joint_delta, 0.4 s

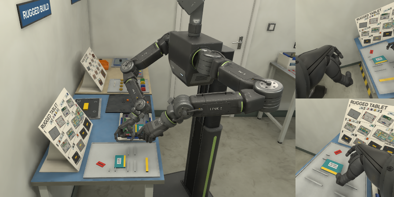R joints 58 11 -109 95 4 -66 141, 444 106 105, 13 51 -85, 97 -25 0, 40, tips 13 3 98, 13 75 99, 6 37 63, -8 34 55, -18 33 50. L joints 97 104 -108 124 85 -41 25, 402 377 306, 0 -31 -95, -100 1 0, 30, tips 13 -10 91, 13 -69 91, 6 -36 62, -8 -34 56, -18 -32 50. Torso joints 871. Base. Camera 661 1101 875, -29 -84 -46, -95 31 3

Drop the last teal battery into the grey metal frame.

R431485510403436564508502t500499501i500502501m500500500r500500500l500500499 L500500500500500500500501t500499500i500500500m500500500r500500500l500500500 B500500500
